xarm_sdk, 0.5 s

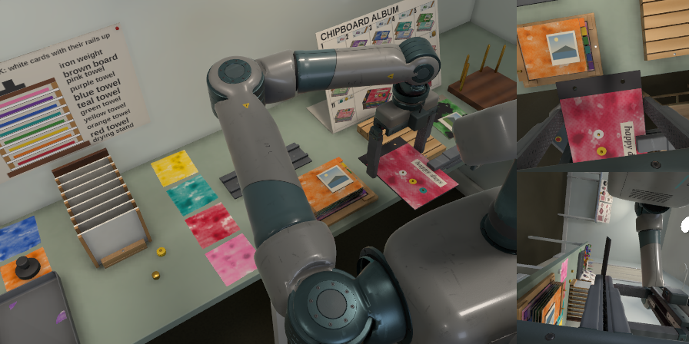R 390 -179 176, -19 98 0, 0 0 100, 2. L 438 -111 184, 0 0 -100, 20 -98 0, 128. Camera -182 380 966, 66 -18 -73, -33 -94 -7
right.set_servo_cartesian([389.7, -179.0, 175.9, 89.8, -0.1, -169.1])
right.set_gripper_position(12)
left.set_servo_cartesian([437.9, -111.2, 184.4, -179.8, -0.1, 11.3])
left.set_gripper_position(850)

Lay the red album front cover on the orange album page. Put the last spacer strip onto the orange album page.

right.set_servo_cartesian([389.5, -178.7, 176.1, 89.8, -0.1, -169.1])
right.set_gripper_position(1)
left.set_servo_cartesian([437.6, -111.0, 182.7, -179.8, -0.1, 11.2])
left.set_gripper_position(784)
